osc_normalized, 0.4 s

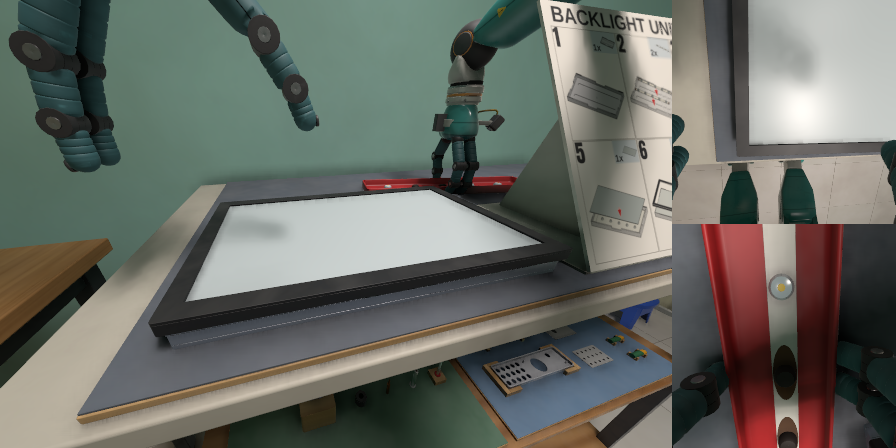R 590 -368 850, -1 0 -100, -98 20 1, 65, tips 0 -43 146, 12 39 147, -12 39 147. L 386 28 971, 1 -15 -99, 0 -99 15, 126, tips 0 75 145, 12 -74 147, -12 -74 146. Base. Head -14 26. Camera 190 -23 979, 87 -22 -44, -25 -97 0

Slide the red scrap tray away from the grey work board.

[0.180, 0.244, 0.053, 0.001, 0.001, -0.029, 0.21, 0.000, 0.000, 0.000, 0.000, 0.000, 0.000, 0.000, 0.000, 0.000, 0.000, 0.000, 0.000, 0.000, 0.000, 0.000, -1.00, 0.000, 0.000, 0.000, 0.000, 0.000, 0.000, 0.000, 0.000, 0.000, 0.000, 0.000, 0.000, 0.000, 0.000]
